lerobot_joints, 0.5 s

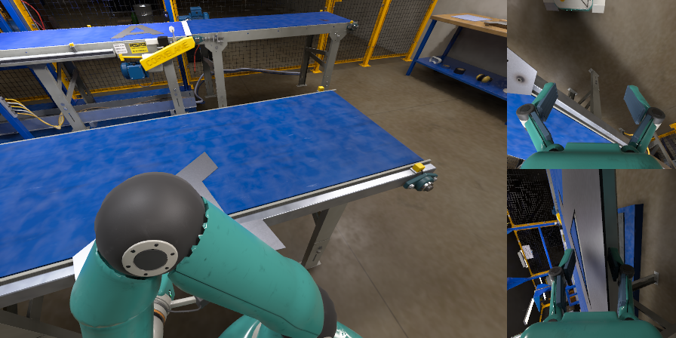R joints -44 39 138 -75 88 77, 380 -184 -5, 48 -81 -35, -17 30 -94, 49. L joints -24 14 85 -18 89 25, 431 149 157, 0 0 -100, 0 100 0, 96. Torso joints 430. Head -62 45. Camera 99 -72 510, 33 -62 -71, -88 -47 0
{"right_j1.pos": -43.6, "right_j2.pos": 38.7, "right_j3.pos": 138.2, "right_j4.pos": -74.8, "right_j5.pos": 88.1, "right_j6.pos": 77.2, "right_grip.pos": 52, "left_j1.pos": -23.6, "left_j2.pos": 14.3, "left_j3.pos": 85.2, "left_j4.pos": -18.3, "left_j5.pos": 88.9, "left_j6.pos": 25.3, "left_grip.pos": 100, "t1.pos": 430.1, "pan.pos": -62.0, "tilt.pos": 44.9}

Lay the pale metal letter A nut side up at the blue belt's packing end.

{"right_j1.pos": -43.6, "right_j2.pos": 38.5, "right_j3.pos": 138.3, "right_j4.pos": -74.8, "right_j5.pos": 88.1, "right_j6.pos": 77.0, "right_grip.pos": 8, "left_j1.pos": -23.6, "left_j2.pos": 14.3, "left_j3.pos": 85.2, "left_j4.pos": -18.3, "left_j5.pos": 88.9, "left_j6.pos": 25.3, "left_grip.pos": 100, "t1.pos": 430.2, "pan.pos": -61.9, "tilt.pos": 44.9}
